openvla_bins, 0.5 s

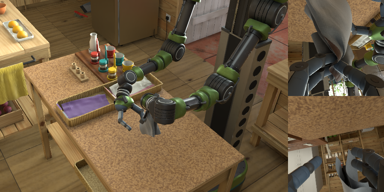R -38 129 1533, 47 82 -32, 87 -35 35, 50, tips 0 -34 145, 12 34 147, -12 34 146. L 45 42 1406, 14 12 98, -82 -54 18, 0, tips 0 5 141, 12 -7 145, -12 -8 144. Base. Camera 1183, 3 -79 -61

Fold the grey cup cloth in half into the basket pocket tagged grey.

126 133 108 131 118 109 65 128 132 129 128 122 129 128 124 129 128 128 128 128 128 128 0 128 128 128 128 128 128 128 128 128 128 128 128
